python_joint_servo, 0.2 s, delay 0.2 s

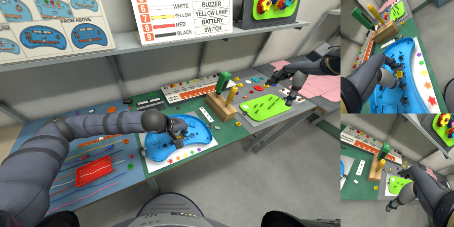R joints 4 108 10 117 93 -62 33, 468 -392 267, 0 0 -100, 100 0 0, 96, tips 15 -12 123, 21 106 124, 4 106 125, -13 107 122, -28 104 102. L joints 65 28 -82 123 45 -70 46, 404 -41 51, -1 -3 -100, -65 76 -1, 18, tips 15 -29 125, 24 -62 126, 6 -62 125, -10 -42 61, -21 -40 55. Torso joints 605. Base. Head 0 49. Camera 128 0 534, 66 0 -75, 0 -100 0
right.servo_j([0.065, 1.885, 0.180, 2.033, 1.632, -1.079, 0.567])
right.gripper.move(0.096)
right.move_thumb(0.015, -0.012, 0.123)
right.move_index(0.021, 0.106, 0.124)
right.move_middle(0.004, 0.106, 0.125)
right.move_ring(-0.013, 0.107, 0.122)
right.move_little(-0.028, 0.104, 0.102)
left.servo_j([1.142, 0.487, -1.423, 2.154, 0.785, -1.222, 0.797])
left.gripper.move(0.018)
left.move_thumb(0.015, -0.029, 0.125)
left.move_index(0.024, -0.062, 0.126)
left.move_middle(0.006, -0.062, 0.125)
left.move_ring(-0.010, -0.042, 0.061)
left.move_little(-0.021, -0.040, 0.055)
torso.move(0.605)
base.move(0.000, 0.000, 0.000)
head.move(0.000, 0.851)

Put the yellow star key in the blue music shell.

left.servo_j([1.141, 0.480, -1.423, 2.152, 0.791, -1.227, 0.801])
left.gripper.move(0.003)
left.move_thumb(0.015, -0.036, 0.123)
left.move_index(0.023, -0.058, 0.125)
left.move_middle(0.006, -0.060, 0.125)
head.move(0.002, 0.848)
